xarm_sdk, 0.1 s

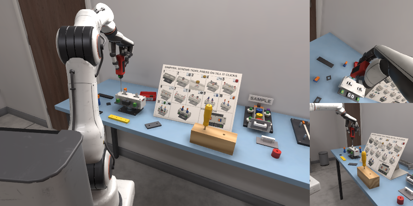R 690 51 1083, 1 -2 -100, 93 -37 2, 35, tips 19 36 176, 34 92 178, 10 95 178, -15 61 79, -31 59 72. Base. Camera -354 -218 1391, 89 6 -46, 8 -100 2
arm.set_servo_cartesian([690.0, 50.8, 1083.5, 178.9, 0.7, 68.2])
arm.set_gripper_position(221)
arm.move_thumb(19.0, 36.4, 176.0)
arm.move_index(34.1, 91.7, 177.9)
arm.move_middle(10.0, 94.6, 177.7)
arm.move_ring(-14.5, 61.1, 79.4)
arm.move_little(-31.3, 59.5, 71.8)
base.move(0.0, 0.0, 0.0)

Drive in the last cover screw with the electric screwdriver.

arm.set_servo_cartesian([689.3, 51.0, 1077.9, 179.3, 0.8, 68.1])
arm.set_gripper_position(129)
arm.move_thumb(24.3, 73.4, 164.0)
arm.move_index(31.3, 73.2, 172.1)
arm.move_middle(8.3, 77.6, 171.6)
arm.move_ring(-14.9, 61.3, 78.9)
arm.move_little(-30.6, 59.4, 71.8)
base.move(0.0, 0.1, 0.0)
